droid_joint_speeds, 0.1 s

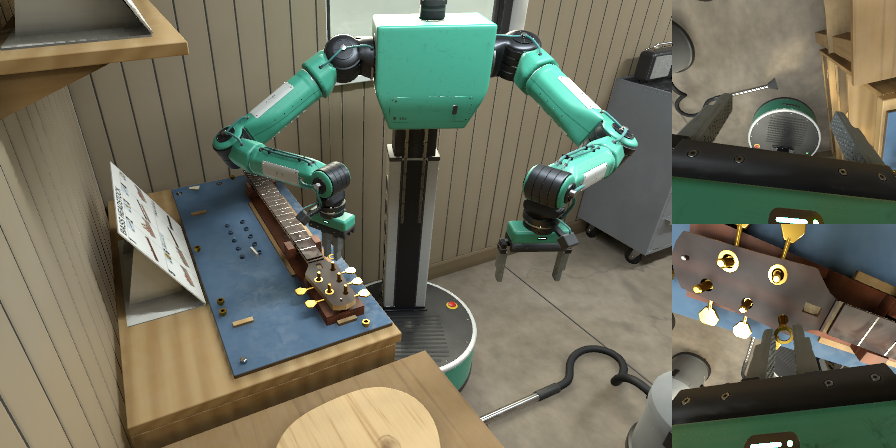R joints 39 52 -54 113 60 -94 85, 501 -285 116, 1 0 -100, -58 -82 0, 20. L joints 68 21 -66 72 66 -98 45, 702 131 197, 0 0 -100, 0 -100 0, 110. Torso joints 791. Base. Camera 1524 -257 833, -85 -1 -52, 0 100 -2

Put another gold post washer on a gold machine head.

[0.00, -0.02, -0.01, -0.02, -0.01, 0.00, 0.00, 1.00, 0.00, 0.00, 0.00, -0.01, 0.00, 0.00, -0.01, 0.00, 0.000, 0.000, 0.000, 0.00]
